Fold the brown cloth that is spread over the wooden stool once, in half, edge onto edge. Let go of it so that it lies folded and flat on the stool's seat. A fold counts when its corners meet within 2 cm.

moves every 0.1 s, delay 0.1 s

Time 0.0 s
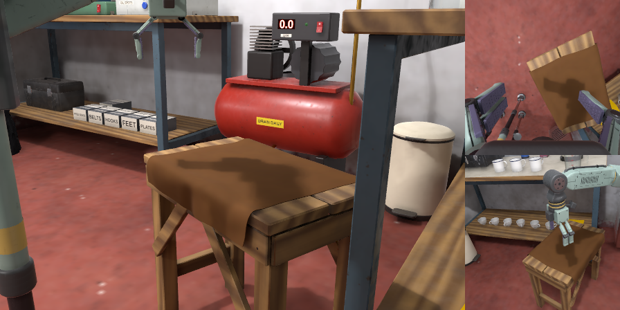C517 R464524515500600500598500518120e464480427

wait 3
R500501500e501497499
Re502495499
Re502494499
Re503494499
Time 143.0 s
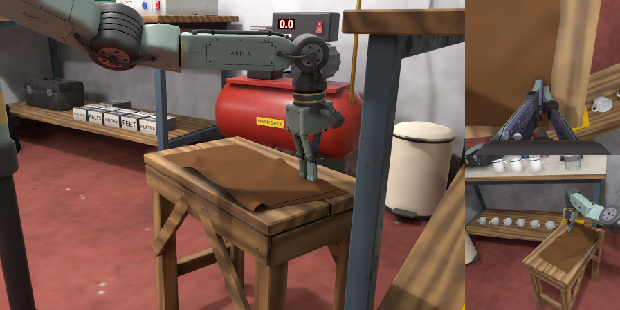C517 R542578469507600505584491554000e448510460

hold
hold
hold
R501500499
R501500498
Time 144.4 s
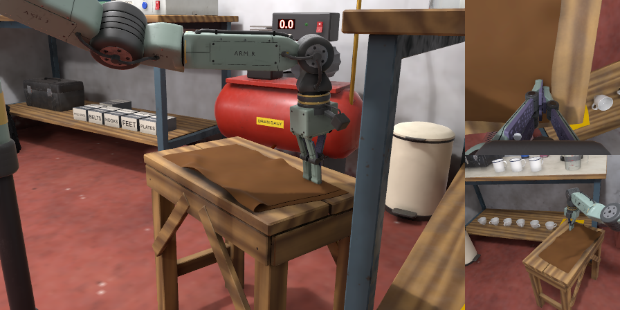C517 R544578466507600505584491554000e449509458

hold
hold
hold
R501500499
R502500497
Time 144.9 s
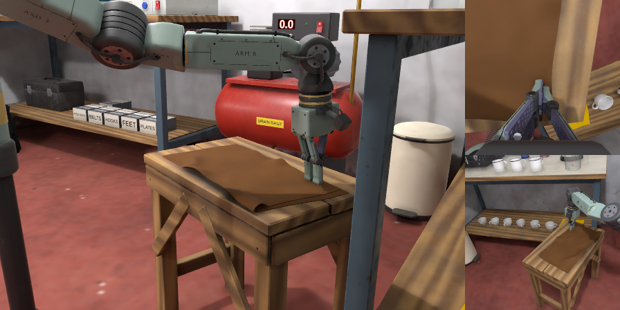C517 R544578465507600505584491554000e450509458

R503500496
R502500497
hold
hold
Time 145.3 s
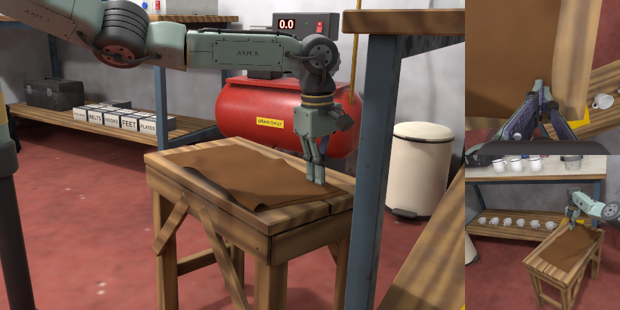C517 R545578464507600505584491554000e451508457

hold
R501500498
R502500497
R503500496
R503501497
hold
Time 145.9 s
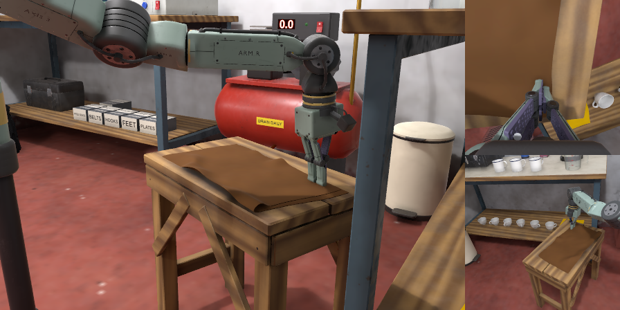C517 R546578463507600505584491554000e452508455

hold
R500500500
hold
R500499500
R500496500
R499492500500500500540
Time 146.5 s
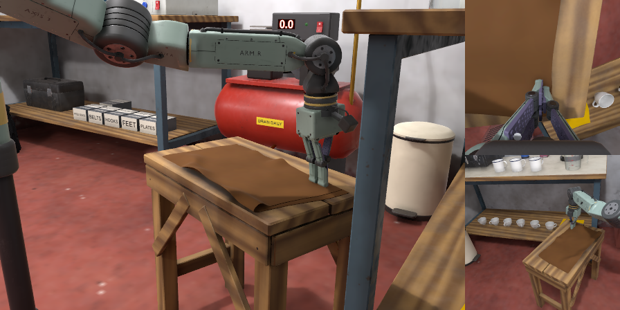C517 R546578463507600505584491554000e452508455

R496485501500500500540e494498511
R492478502500500500540e489499517
R483471504500500500540e480503524
R474468505500500500540
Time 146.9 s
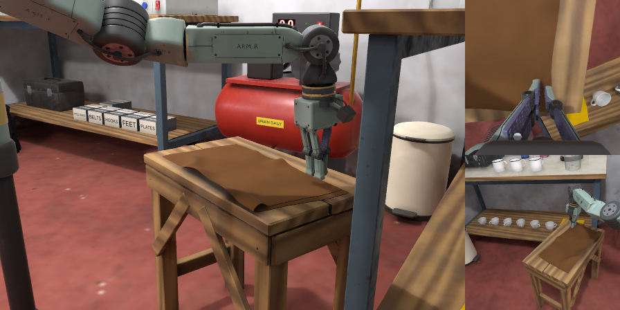C517 R544571463508600505584491554016e447508462

R464470508500500499540
R458474509501500499540
R454478510501500498540
R451480511501500498540e457518522
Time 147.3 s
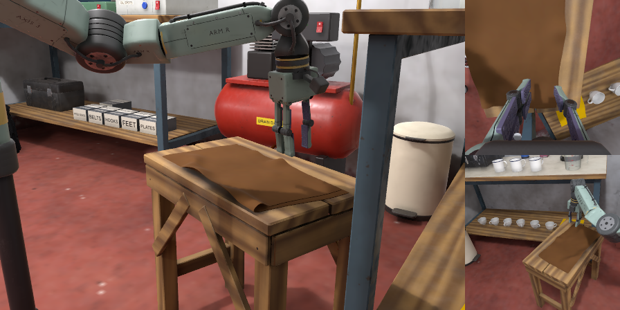C517 R528558466510599507583488554051e431516473

R450482511501500498540e457516519
R454484511502500499540e461512515
R463487509501499499540e469505513
R474491507501499500537e477497514
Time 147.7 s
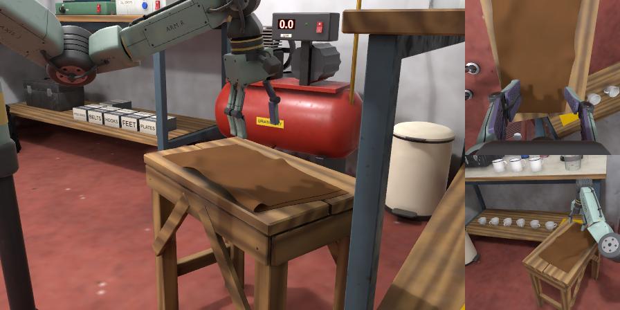C517 R509551471515598509583483553087e415521480

R486496503e488494510
hold
hold
hold
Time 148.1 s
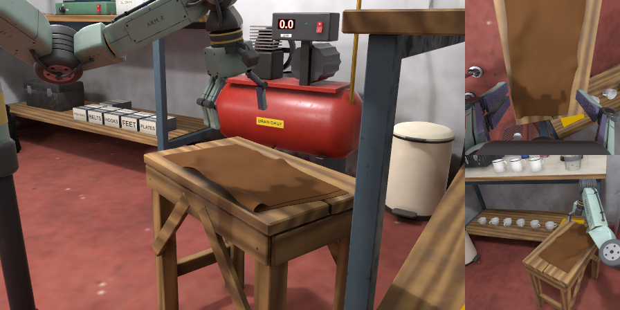C517 R504549472515598510582482554120e412519483

hold
hold
hold
hold
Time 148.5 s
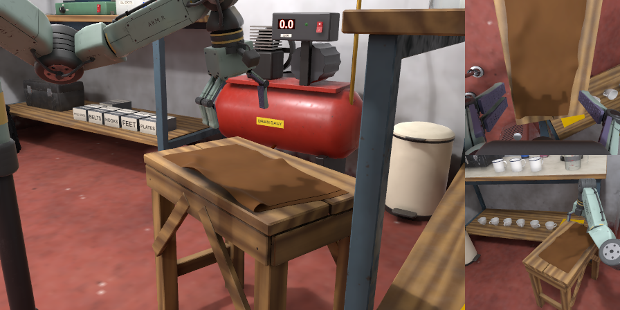C517 R504549472514598510582483554120e412519483

hold
hold
hold
hold
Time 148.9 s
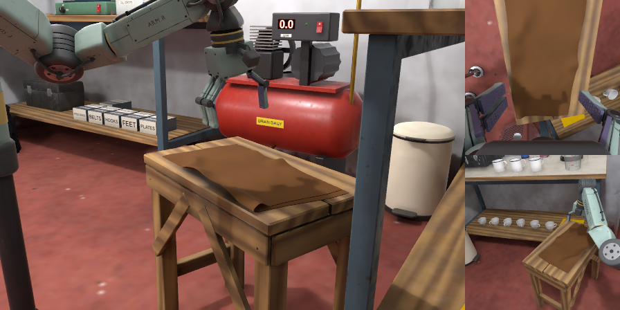C517 R504549472514598510582483554120e412519483

done
